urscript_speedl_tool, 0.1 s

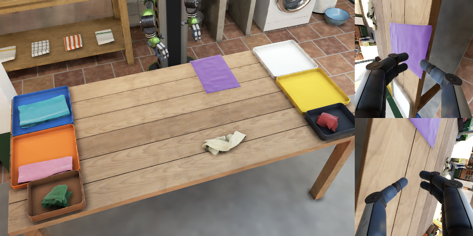R -88 1270 1655, 56 65 -52, 48 -76 -44, 23, tips 0 -21 145, 12 19 146, -12 19 147. L 123 1273 1855, 22 64 -73, -19 77 61, 22, tips 0 20 146, 12 -19 147, -12 -19 147. Base. Camera 1393, 0 74 67, 100 0 0

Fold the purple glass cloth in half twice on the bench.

speedl(in_tool([0.000, 0.000, 0.000, 0.00, 0.00, 0.00]), a=5) # right
rq_move(208) # right
set_thumb([0.000, 0.000, 0.000]) # right
set_index([0.000, 0.000, 0.000]) # right
set_middle([0.000, 0.000, 0.000]) # right
speedl(in_tool([0.000, 0.000, 0.000, 0.00, 0.00, 0.00]), a=5) # left
rq_move(210) # left
set_thumb([0.000, 0.000, 0.000]) # left
set_index([0.000, 0.000, 0.000]) # left
set_middle([0.000, 0.000, 0.000]) # left
set_base([0.011, 0.106, -0.19])
